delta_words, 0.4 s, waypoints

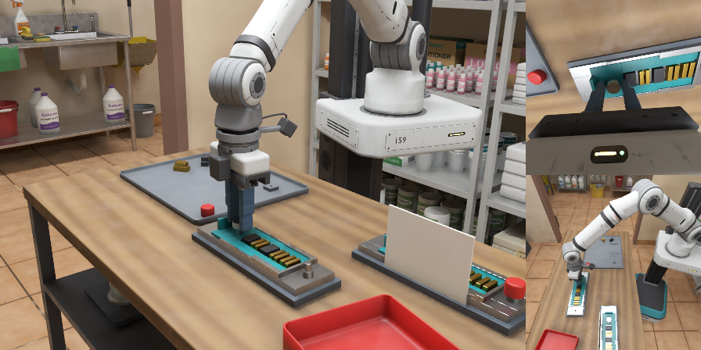R -38 379 844, 0 100 0, 54 0 -84, 29. Base. Camera 1316, 0 34 94, 100 0 0

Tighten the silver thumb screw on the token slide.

R left 1 ccw 56 B501500500
